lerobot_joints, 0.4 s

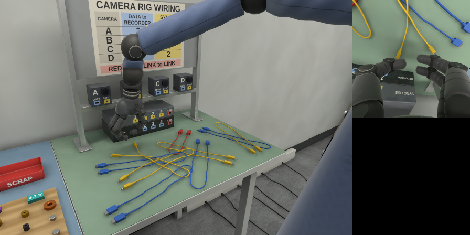R joints 100 12 -119 83 -58 6 62, 881 47 865, 15 7 -99, -19 98 4, 22, tips 0 -23 159, 15 22 160, -15 22 160. Torso joints 706. Base. Camera 63 336 1296, 78 -50 -38, -53 -85 2
{"j1.pos": 100.1, "j2.pos": 11.6, "j3.pos": -118.8, "j4.pos": 83.3, "j5.pos": -58.0, "j6.pos": 5.5, "j7.pos": 62.4, "grip.pos": 15, "thumb_x.pos": 0.0, "thumb_y.pos": -22.9, "thumb_z.pos": 158.8, "index_x.pos": 15.2, "index_y.pos": 21.6, "index_z.pos": 160.5, "middle_x.pos": -15.2, "middle_y.pos": 21.8, "middle_z.pos": 160.1, "t1.pos": 705.9, "forward.pos": 0.0, "left.pos": 0.0, "turn_left.pos": 0.0}

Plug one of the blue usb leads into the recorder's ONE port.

{"j1.pos": 98.9, "j2.pos": 12.7, "j3.pos": -117.5, "j4.pos": 81.1, "j5.pos": -61.7, "j6.pos": 4.0, "j7.pos": 76.0, "grip.pos": 15, "thumb_x.pos": 0.0, "thumb_y.pos": -22.8, "thumb_z.pos": 158.8, "index_x.pos": 15.2, "index_y.pos": 21.8, "index_z.pos": 160.6, "middle_x.pos": -15.2, "middle_y.pos": 22.4, "middle_z.pos": 160.2, "t1.pos": 704.4, "forward.pos": 0.0, "left.pos": 0.1, "turn_left.pos": 0.0}
